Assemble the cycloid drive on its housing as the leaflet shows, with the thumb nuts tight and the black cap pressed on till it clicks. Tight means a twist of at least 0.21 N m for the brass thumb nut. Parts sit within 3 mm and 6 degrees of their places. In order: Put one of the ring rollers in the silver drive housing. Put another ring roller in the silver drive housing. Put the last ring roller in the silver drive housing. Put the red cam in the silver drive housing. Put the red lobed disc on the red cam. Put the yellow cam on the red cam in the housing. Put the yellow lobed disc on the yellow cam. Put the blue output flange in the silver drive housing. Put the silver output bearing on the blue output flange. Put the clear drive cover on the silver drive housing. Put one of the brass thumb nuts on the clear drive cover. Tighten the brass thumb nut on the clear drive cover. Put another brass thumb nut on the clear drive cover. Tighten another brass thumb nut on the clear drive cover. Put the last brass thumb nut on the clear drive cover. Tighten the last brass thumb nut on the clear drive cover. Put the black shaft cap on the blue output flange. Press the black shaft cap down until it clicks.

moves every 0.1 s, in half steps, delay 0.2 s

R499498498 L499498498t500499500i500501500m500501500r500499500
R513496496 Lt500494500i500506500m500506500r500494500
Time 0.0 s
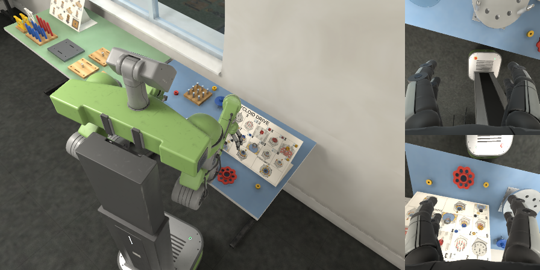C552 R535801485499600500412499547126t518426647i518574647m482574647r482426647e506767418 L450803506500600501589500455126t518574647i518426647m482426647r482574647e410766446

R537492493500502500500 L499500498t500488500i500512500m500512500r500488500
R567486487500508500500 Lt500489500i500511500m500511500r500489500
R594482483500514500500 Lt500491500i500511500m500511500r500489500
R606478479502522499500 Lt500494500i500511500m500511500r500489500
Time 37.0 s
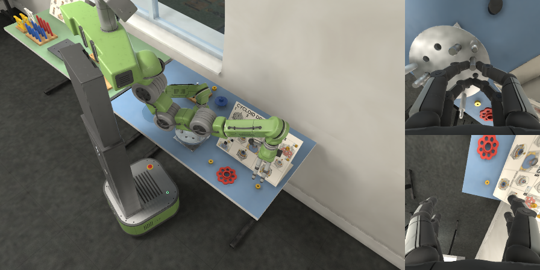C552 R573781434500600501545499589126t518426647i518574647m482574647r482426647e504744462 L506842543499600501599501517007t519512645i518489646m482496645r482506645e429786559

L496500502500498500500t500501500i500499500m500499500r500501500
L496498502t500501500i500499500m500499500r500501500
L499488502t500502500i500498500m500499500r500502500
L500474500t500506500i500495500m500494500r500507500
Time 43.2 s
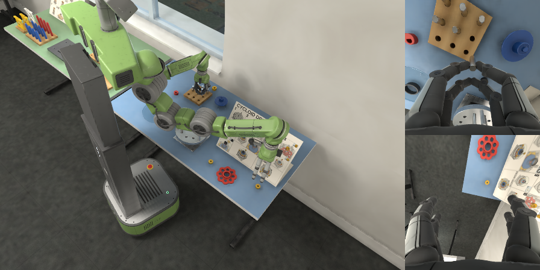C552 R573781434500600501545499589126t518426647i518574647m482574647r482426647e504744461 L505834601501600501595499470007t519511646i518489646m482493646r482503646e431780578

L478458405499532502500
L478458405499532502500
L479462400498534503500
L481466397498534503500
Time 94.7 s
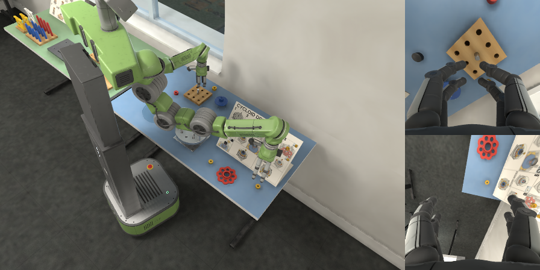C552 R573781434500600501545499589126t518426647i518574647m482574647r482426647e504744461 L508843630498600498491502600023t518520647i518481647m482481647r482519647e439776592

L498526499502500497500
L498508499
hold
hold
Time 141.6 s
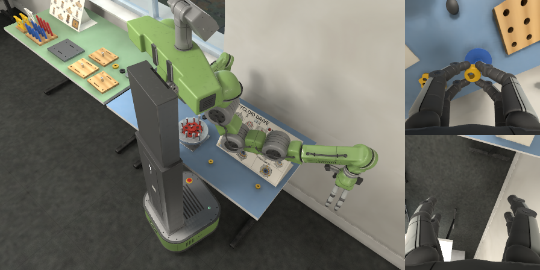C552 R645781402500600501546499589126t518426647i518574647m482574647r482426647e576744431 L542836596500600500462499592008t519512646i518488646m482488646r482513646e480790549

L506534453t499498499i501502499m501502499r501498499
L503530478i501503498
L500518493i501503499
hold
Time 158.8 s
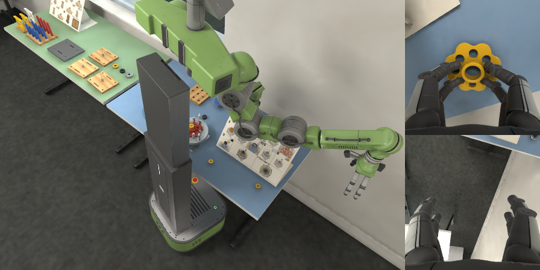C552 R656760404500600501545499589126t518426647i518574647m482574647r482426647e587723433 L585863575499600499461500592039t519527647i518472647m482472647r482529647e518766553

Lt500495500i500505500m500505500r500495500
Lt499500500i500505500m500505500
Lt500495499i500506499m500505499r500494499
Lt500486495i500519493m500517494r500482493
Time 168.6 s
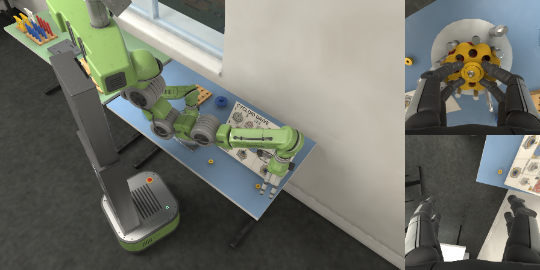C552 R574760404500600501546499589126t518426647i518574647m482574647r482426647e505722433 L492840540501600498453503588031t520523646i518476646m482477646r482523646e413770539

L500434510t499502500m500497500r500503500
L501436536i500499500
L503450564m500498501r500503501
L507470589502500501500t500501501i500499501
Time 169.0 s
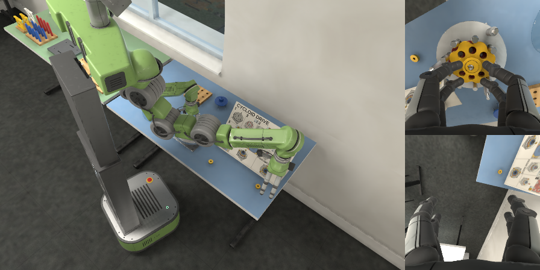C552 R574760404500600501546499589126t518426647i518574647m482574647r482426647e505722433 L493830542501600498453503588035t519526646i518474646m482475646r482525646e413768540

L512484603
L515494609t500501500
L516500611502500501500
L514510604503500502500
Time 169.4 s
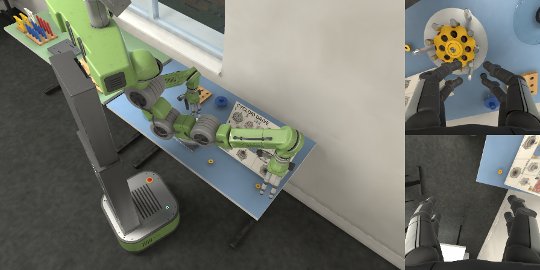C552 R574760404500600501546499589126t518426647i518574647m482574647r482426647e505722433 L495824561501600498453503588038t519527647i518473647m482473647r482527647e418765545

L511518591
L506528561
L503532534
L499522512
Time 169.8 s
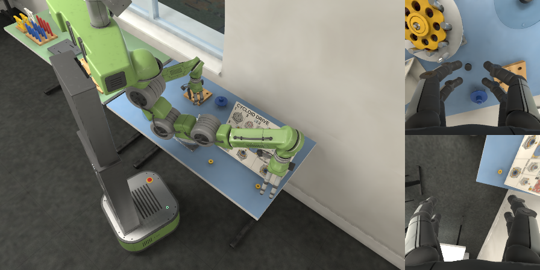C552 R574760404500600501546499589126t518426647i518574647m482574647r482426647e505722433 L498827582499600498453501588038t519528646i518473647m482473647r482527647e426763552

hold
L498500499
hold
hold
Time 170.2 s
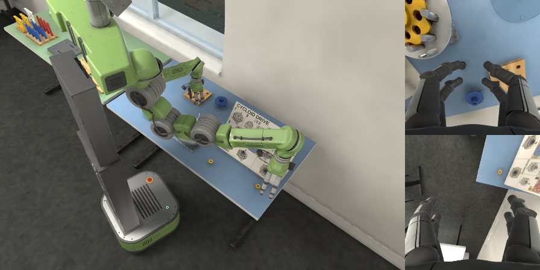C552 R574760404500600501546499589126t518426647i518574647m482574647r482426647e505722433 L498831584500600499453501588038t519528646i518473647m482473647r482527647e426764553

B505498500
B514494500
B525490500
B534486500
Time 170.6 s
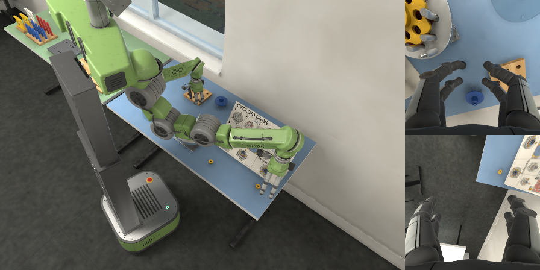C552 R575759404501600501546499589126t518426647i518574647m482574647r482426647e508722433 L499831584500600499453501588038t519528646i518473647m482473647r482527647e429764553

B542483500
B548481500
B551480500
B550480500
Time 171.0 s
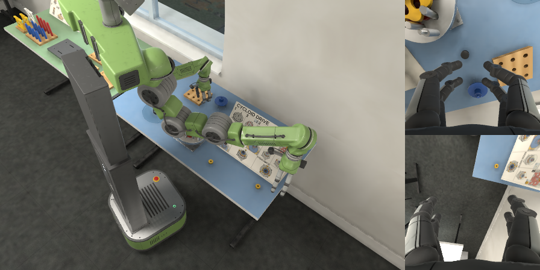C552 R591760408501600501546499589126t518426647i518574647m482574647r482426647e525722437 L516831588500600499453501588038t519528646i518473647m482473647r482527647e447764557

B546481500
B540484500
B533487500
B524490500
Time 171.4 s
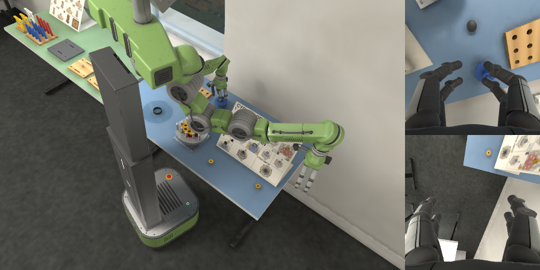C552 R616760413500600501546499589126t518426647i518574647m482574647r482426647e546722441 L540832593500600499453501588038t519528646i518473647m482473647r482527647e467764561

B513494500
hold
hold
hold
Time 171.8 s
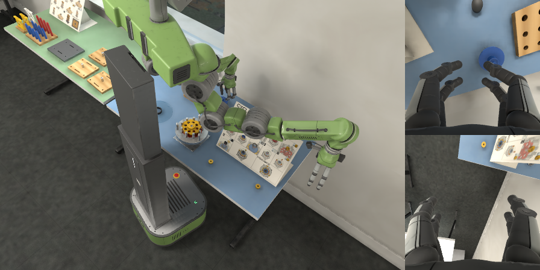C552 R623760414500600501546499589126t518426647i518574647m482574647r482426647e553722443 L547832594499600499453501588038t519528646i518473647m482473647r482527647e474764563

hold
hold
hold
hold
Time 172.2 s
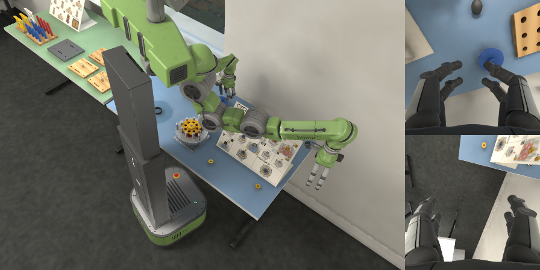C552 R621759414501600501546499589126t518426647i518574647m482574647r482426647e553722443 L546831594500600499453501588038t519528646i518473647m482473647r482527647e474764563

hold
hold
hold
L492502521i500499500m500499500r500501500
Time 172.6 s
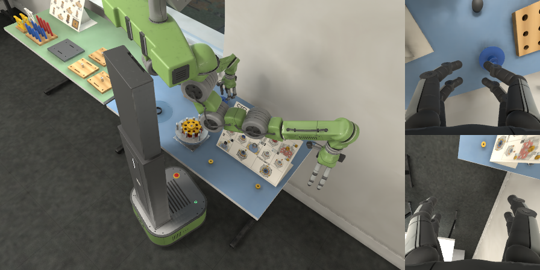C552 R623760414500600501546499589126t518426647i518574647m482574647r482426647e553722443 L547831594500600499453501588038t519528646i518473647m482473647r482527647e474764563

L492508546
L490516569
L489526576502502501500
L492542559
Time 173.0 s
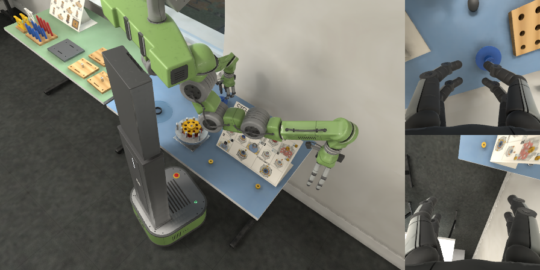C552 R622760414500600501546499589126t518426647i518574647m482574647r482426647e553722443 L545833602500600499453501588039t519527646i518472647m482472647r482528647e476763566

L493556530
L494554508
L497540500
L498520499
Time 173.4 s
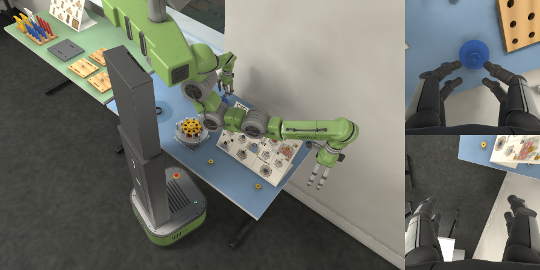C552 R622760415500600501546499589126t518426647i518574647m482574647r482426647e553722443 L545843611499600499454500589039t519528646i518472647m482472647r482528647e479763571

hold
hold
L497500500
L497502500
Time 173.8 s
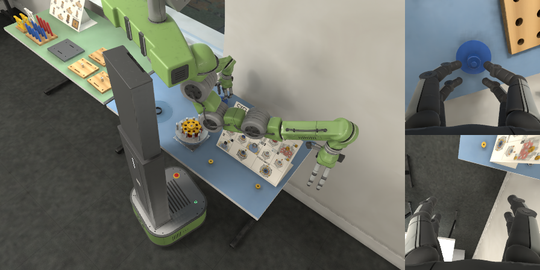C552 R622760414500600501546499589126t518426647i518574647m482574647r482426647e553722443 L545846611499600500454500589039t519528646i518472647m482472647r482528647e479763571

L498512503
L498522506
L498528506
L499530502
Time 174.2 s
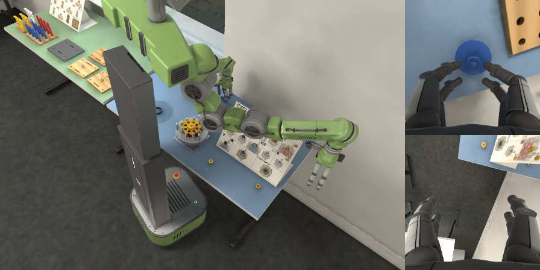C552 R622760414500600501546499589126t518426647i518574647m482574647r482426647e553722443 L545849611499600500454500589039t519528646i518472647m482472647r482528647e480763572

L497522500
L499512502
L499504502
hold
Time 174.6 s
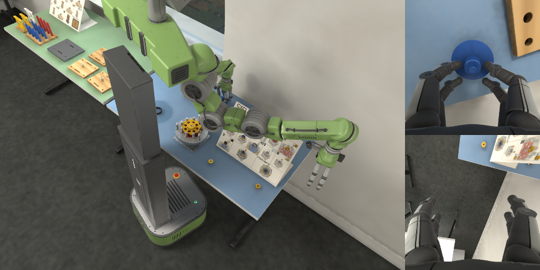C552 R622760414500600501546499589126t518426647i518574647m482574647r482426647e553722443 L545854612499600500454500589039t519528646i518472647m482472647r482528647e482762573

L496500499
hold
hold
hold
L498500499
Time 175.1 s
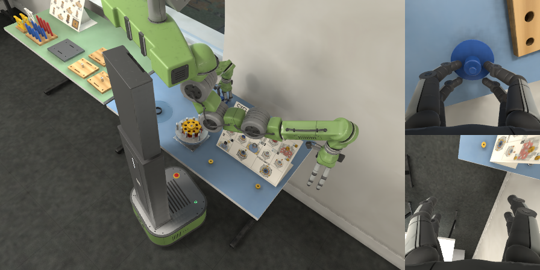C552 R622760414500600501546499589126t518426647i518574647m482574647r482426647e553722443 L545854612499600500454500589039t519528646i518472647m482472647r482528647e482762573

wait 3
Lt500495500i500506500m500506500r500494500
Lt500489500i500511500m500511500r500489500
Lt500494499i500510498m500509498r500490498
Lt499500500i500502500m500501500r500498500
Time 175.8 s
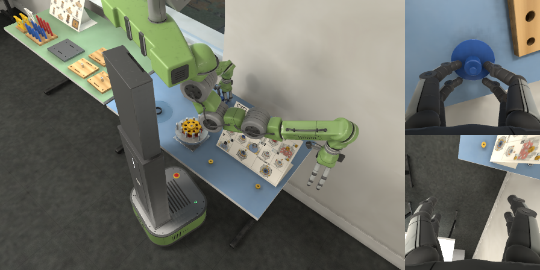C552 R622760414500600501546499589126t518426647i518574647m482574647r482426647e553722443 L545855611499600500454500589029t519522647i518477647m482477647r482523647e483762573

Lt500501500m500503500r500497500
Lt500489497i500515495m500513496r500487496
Lt500479492i500529487m500527488r500473488
Lt500474488i500536481m500530483r500469483
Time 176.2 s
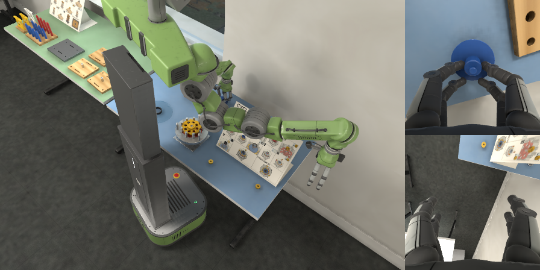C552 R622760414500600501546499589126t518426647i518574647m482574647r482426647e553722443 L545855611499600500454500589026t518521647i518480647m482484646r482516646e483762573

Lt500478490i500531484m500517491r500483490
Lt500481492i500528487m500512494r500488494
Lt500483493i500525489m500509496r500491495
Lt500484494i500523490m500508496r500492496
Lt500485495i500522491m500507497r500493497
Lm500506497r500494497
Lt500486495i500521492m500506498
Li500520492m500505498r500495498
Lt500487495i500519493m500504498r500496498
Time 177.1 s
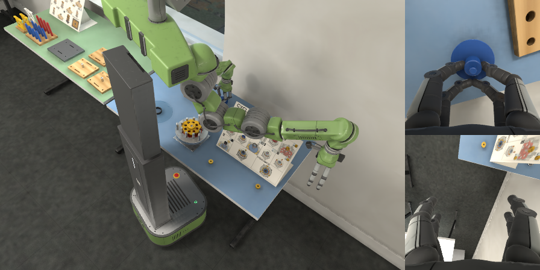C552 R622760414500600501546499589126t518426647i518574647m482574647r482426647e553722443 L545855611499600500454500589024t518520646i518480646m482494642r482506642e482762573

L497496500i500518493m500504498
L497492500m500503499
L496484499t500488496r500497499
L497474498
L500462493i500517494
L502450487500502500500
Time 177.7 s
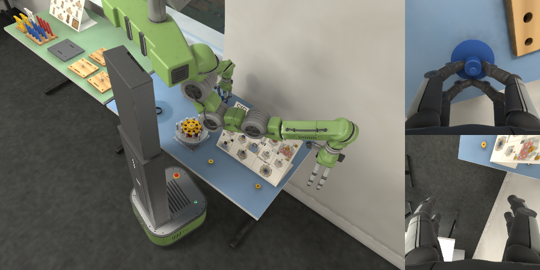C552 R622760414500600501546499589126t518426647i518574647m482574647r482426647e553722443 L545852611500600500454500589024t518521647i518480646m482493642r482506642e481763572

L504438471499504502500
L507434456499506502500
L510438448
L509444450500504500500i500516494m500502499r500498499
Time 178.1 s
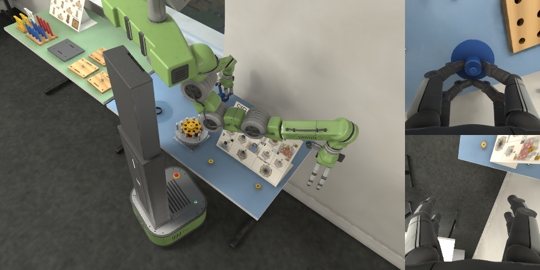C552 R622760414500600501546499589126t518426647i518574647m482574647r482426647e553722443 L546840606499600500456500590024t518520647i518480646m482493642r482506642e478763568

L506456457499504502500t500489496
L505470466497504500500
L501494478
L497512490t500488496
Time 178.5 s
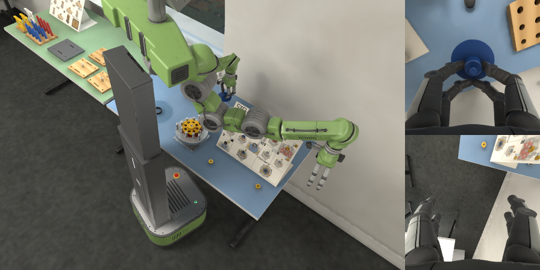C552 R622760414500600501546499589126t518426647i518574647m482574647r482426647e553722443 L548831596500600500459500591024t518521647i518480646m482493642r482507642e476763564

L496512495
hold
hold
L497498500
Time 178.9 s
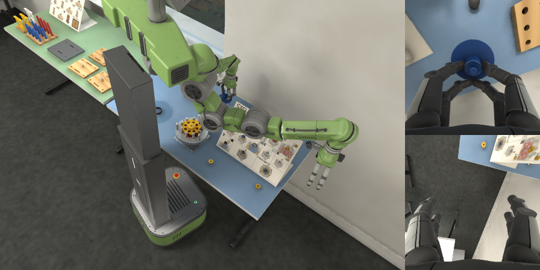C552 R622760414500600501546499589126t518426647i518574647m482574647r482426647e553722443 L548833595499600499459501591024t518520647i518480646m482493642r482507642e476764563

B500500501
B496498508
B488494521
B479488536
B471484550
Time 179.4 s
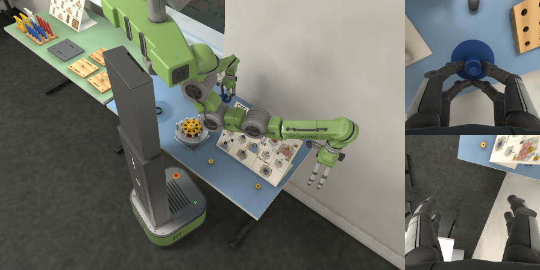C552 R624760418500600501543499590126t518426647i518574647m482574647r482426647e553722443 L545833596499600499457501590024t518520647i518480646m482493642r482507642e473764562

B465481561
B461478568
B459476572
B459476573
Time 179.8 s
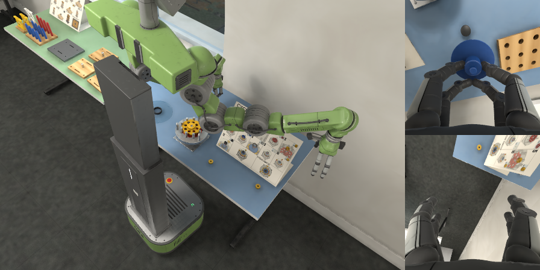C552 R627760432500600501527499596126t518426647i518574647m482574647r482426647e554722446 L519833595500600499442501582024t518520647i518480646m482493642r482507642e455764550

B460477571
B464479565
B470483554
B476487542
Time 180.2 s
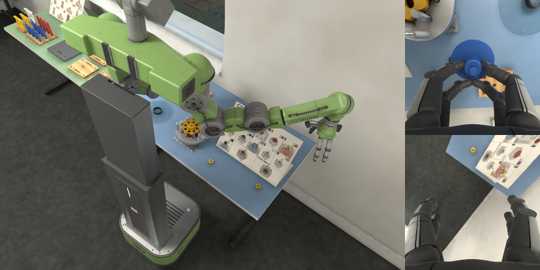C552 R629760452500600501507499600126t518426647i518574647m482574647r482426647e555722451 L490833588500600499427501568024t518520647i518480646m482493642r482507642e436763532

B484492528
B493496513
hold
hold
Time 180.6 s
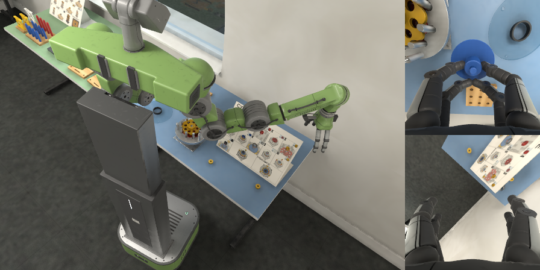C552 R629760460500600501498499600126t518426647i518574647m482574647r482426647e554722453 L478832584500600499421501561024t518520647i518480646m482493642r482507642e429763523

hold
hold
hold
hold
